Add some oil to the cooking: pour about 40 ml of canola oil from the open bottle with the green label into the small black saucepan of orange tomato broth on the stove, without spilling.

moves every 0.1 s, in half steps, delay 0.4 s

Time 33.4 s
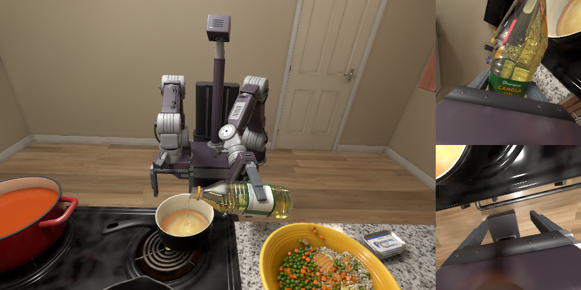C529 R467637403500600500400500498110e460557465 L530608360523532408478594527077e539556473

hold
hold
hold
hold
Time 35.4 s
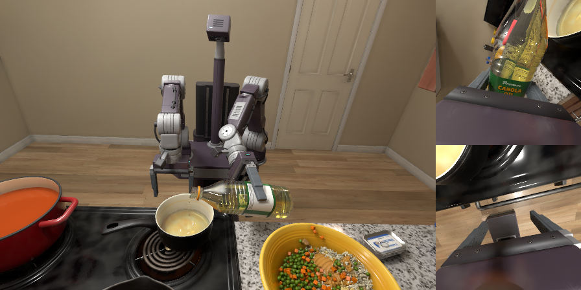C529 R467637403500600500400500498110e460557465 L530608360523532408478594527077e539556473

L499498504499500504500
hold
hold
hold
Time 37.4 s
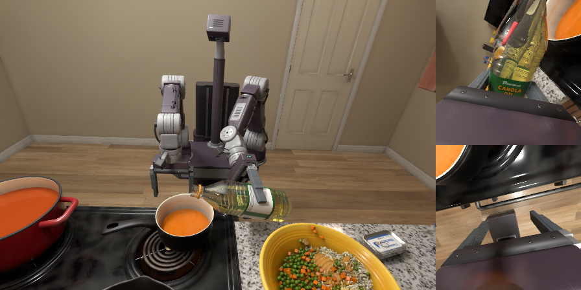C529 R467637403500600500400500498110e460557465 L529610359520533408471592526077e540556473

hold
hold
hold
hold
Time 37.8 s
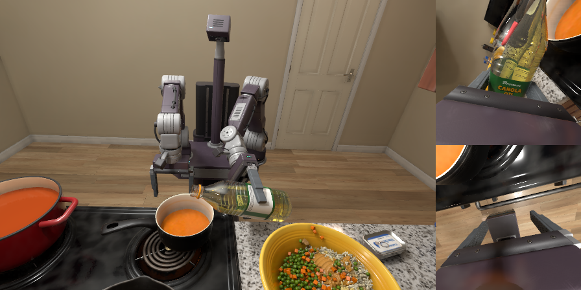C529 R467637403500600500400500498110e460557465 L529610359520533408471592526077e540556473

hold
hold
hold
hold
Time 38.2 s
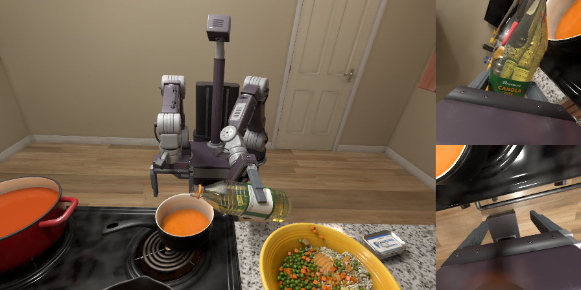C529 R467637403500600500400500498110e460557465 L529610359520533408471592526077e540556473

hold
hold
hold
hold
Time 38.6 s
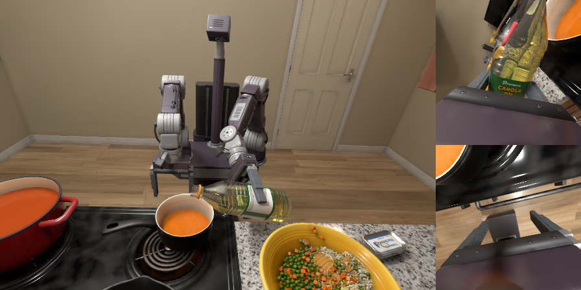C529 R467637403500600500400500498110e460557465 L529610359520533408471592526077e540556473

hold
hold
hold
hold
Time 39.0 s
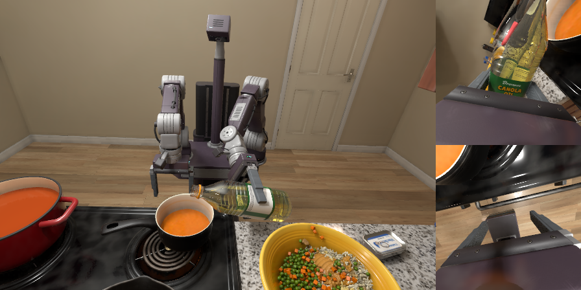C529 R467637403500600500400500498110e460557465 L529610359520533408471592526077e540556473

hold
hold
hold
hold
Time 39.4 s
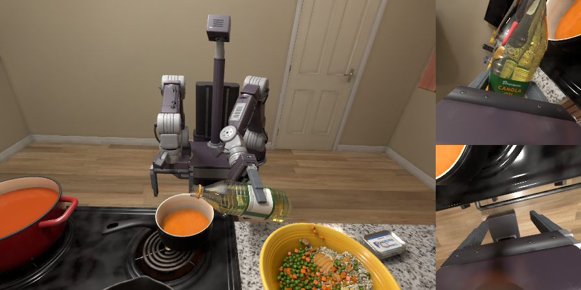C529 R467637403500600500400500498110e460557465 L529610359520533408471592526077e540556473

L501494504
L501492504499500496500
L503492504501500494500
L503492504501500494500
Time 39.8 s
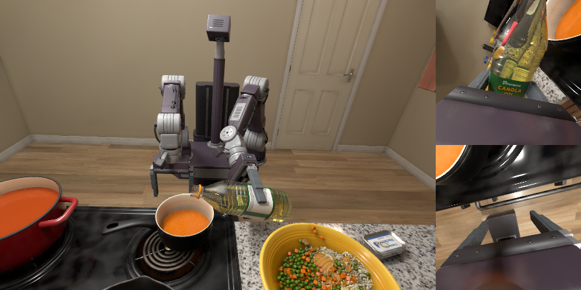C529 R467637403500600500400500498110e460557465 L529610359520533408471592526077e540556473

L503490504499500494500
L501490504499500494500
L501490504501500494500
L501490504
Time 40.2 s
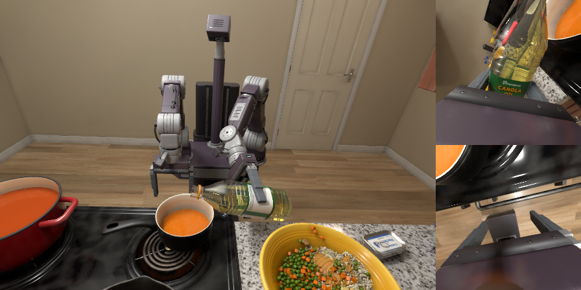C529 R467637403500600500400500498110e460557465 L530610360521533408473593527077e540556473

L501490504499500496500
hold
L501494504500500498500
hold
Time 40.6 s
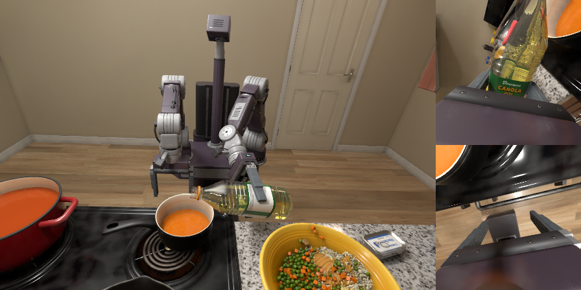C529 R467637403500600500400500498110e460557465 L530609360522532408477593527077e539556473

hold
hold
hold
hold
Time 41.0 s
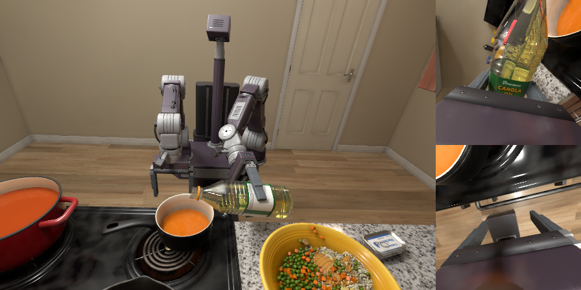C529 R467637403500600500400500498110e460557465 L530608360523532408479594527077e539556473

hold
hold
hold
hold
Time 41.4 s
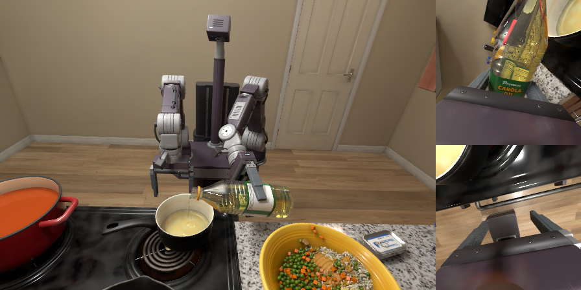C529 R467637403500600500400500498110e460557465 L530608360523532408479594527077e539556473

hold
hold
hold
hold
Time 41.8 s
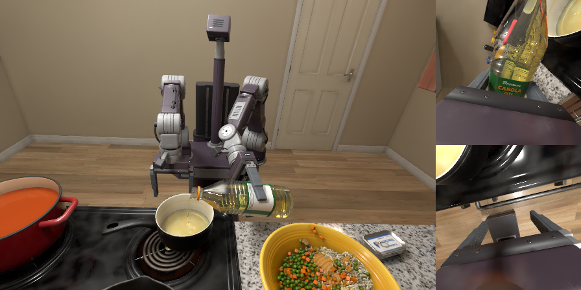C529 R467637403500600500400500498110e460557465 L530608360523532408479594527077e539556473

hold
hold
hold
hold
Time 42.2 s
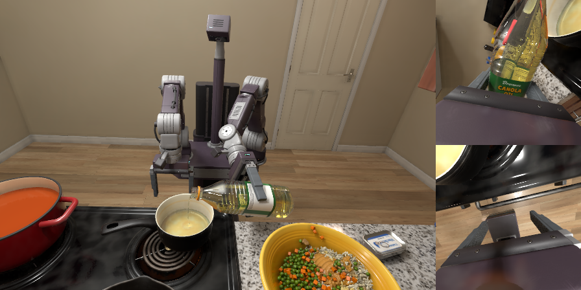C529 R467637403500600500400500498110e460557465 L530608360523532408479594527077e539556473

hold
hold
hold
hold
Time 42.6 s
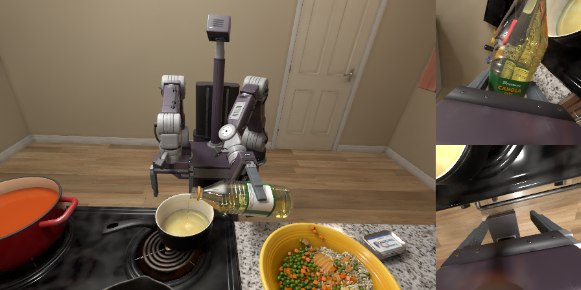C529 R467637403500600500400500498110e460557465 L530608360523532408479594527077e539556473

hold
hold
hold
hold
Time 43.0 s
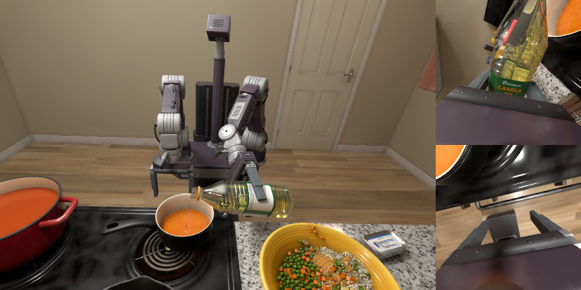C529 R467637403500600500400500498110e460557465 L530608360523532408479594527077e539556473

hold
hold
hold
hold
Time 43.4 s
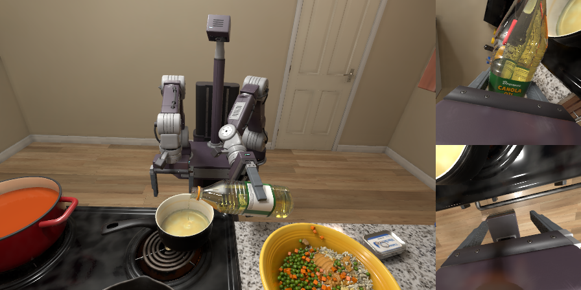C529 R467637403500600500400500498110e460557465 L530608360523532408479594527077e539556473

hold
hold
hold
hold
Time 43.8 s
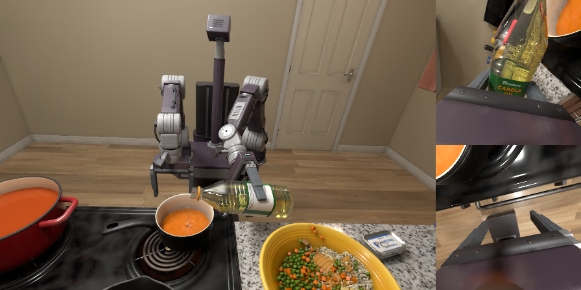C529 R467637403500600500400500498110e460557465 L530608360523532408479594527077e539556473

hold
hold
hold
hold
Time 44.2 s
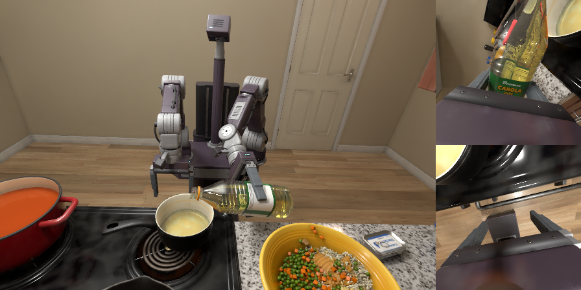C529 R467637403500600500400500498110e460557465 L530608360523532408479594527077e539556473

hold
hold
hold
hold
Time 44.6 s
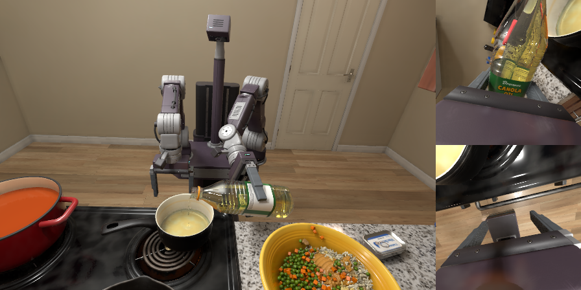C529 R467637403500600500400500498110e460557465 L530608360523532408479594527077e539556473

hold
hold
hold
L500498502498500502500
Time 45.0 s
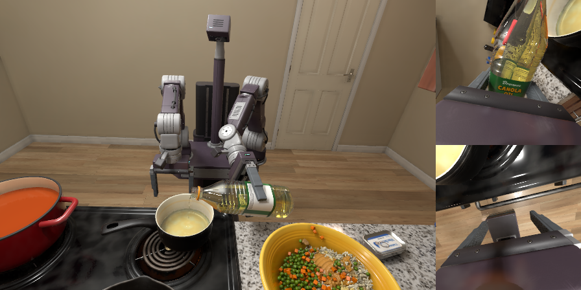C529 R467637403500600500400500498110e460557465 L530608360523532408479594527077e539556473

L498500502499500506500
L499502504499500510500
L499502504499500510500
L499500504499500508500
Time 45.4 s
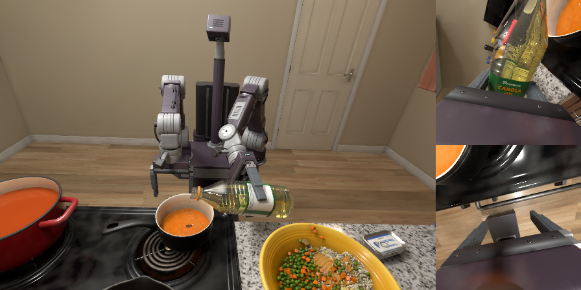C529 R467637403500600500400500498110e460557465 L530608360523532408479594527077e539556473

L498498502499500506500
hold
hold
hold
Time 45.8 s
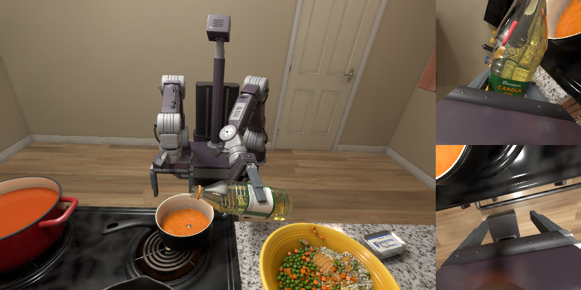C529 R467637403500600500400500498110e460557465 L530610360521533408473593527077e540556473

hold
hold
hold
hold
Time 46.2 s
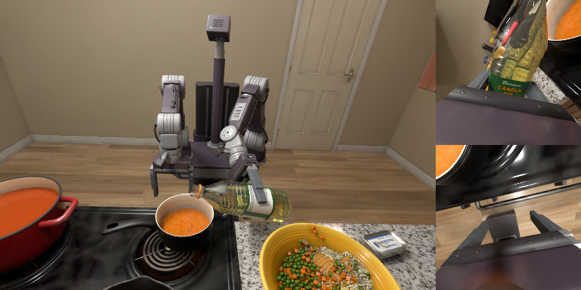C529 R467637403500600500400500498110e460557465 L529610359520533408471592527077e540556473

hold
hold
hold
hold
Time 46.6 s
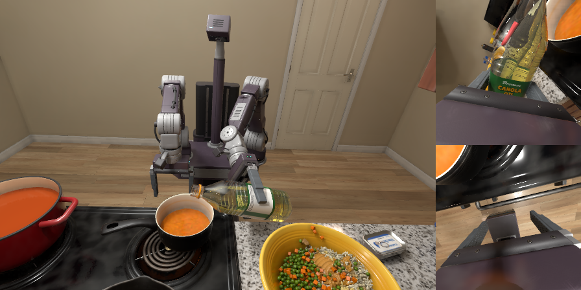C529 R467637403500600500400500498110e460557465 L529610359520533408471592527077e540556473

hold
hold
hold
hold
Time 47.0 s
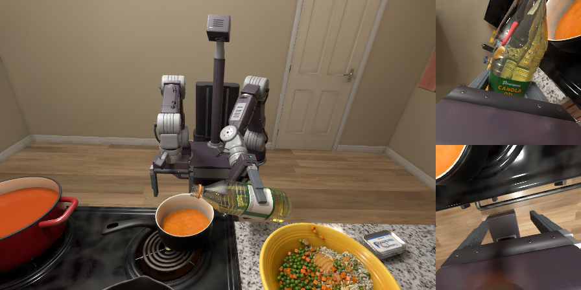C529 R467637403500600500400500498110e460557465 L529610359520533408471592527077e540556473

hold
hold
hold
L499496504499500504500
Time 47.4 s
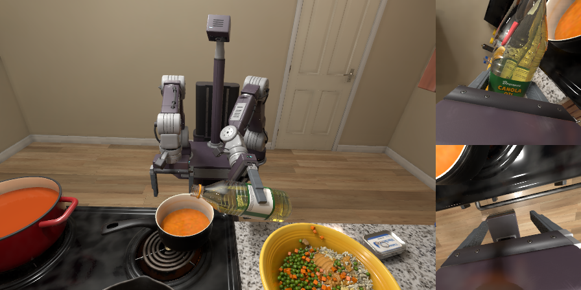C529 R467637403500600500400500498110e460557465 L529610359520533408471592527077e540556473

L497496505497500508500
L499498504497500510500
L498498502499500510500
L498496502499500510500
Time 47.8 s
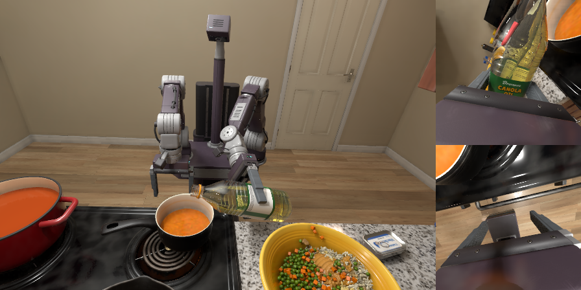C529 R467637403500600500400500498110e460557465 L529610359520533408471592527077e540556473

L496494503497500510500
L497494505497500510500
L497494505497500510500
L496494503499500510500
